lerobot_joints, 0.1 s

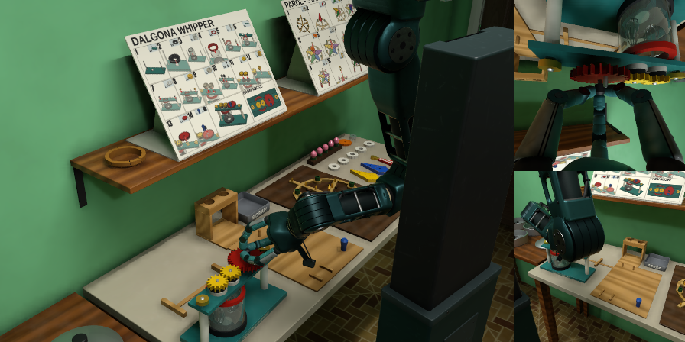R joints -79 -29 124 -45 -102 0, 280 154 976, 71 40 -58, -17 90 40, 7, tips 0 -14 152, 14 8 151, -4 3 151. Torso joints 832. Base. Camera -525 797 1698, 68 -57 -45, -64 -77 0
{"j1.pos": -79.3, "j2.pos": -29.1, "j3.pos": 123.9, "j4.pos": -45.3, "j5.pos": -101.9, "j6.pos": -0.1, "grip.pos": 5, "thumb_x.pos": 0.0, "thumb_y.pos": -14.4, "thumb_z.pos": 151.6, "index_x.pos": 14.3, "index_y.pos": 8.2, "index_z.pos": 151.4, "middle_x.pos": -4.4, "middle_y.pos": 2.5, "middle_z.pos": 151.0, "t1.pos": 832.4, "forward.pos": 0.0, "left.pos": 0.0, "turn_left.pos": 0.0}

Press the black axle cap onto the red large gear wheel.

{"j1.pos": -79.3, "j2.pos": -29.1, "j3.pos": 123.7, "j4.pos": -45.2, "j5.pos": -101.7, "j6.pos": 0.0, "grip.pos": 0, "thumb_x.pos": 0.0, "thumb_y.pos": -5.6, "thumb_z.pos": 147.6, "index_x.pos": 0.3, "index_y.pos": 4.2, "index_z.pos": 145.4, "middle_x.pos": 1.5, "middle_y.pos": -0.4, "middle_z.pos": 147.9, "t1.pos": 832.4, "forward.pos": 0.0, "left.pos": 0.0, "turn_left.pos": 0.0}
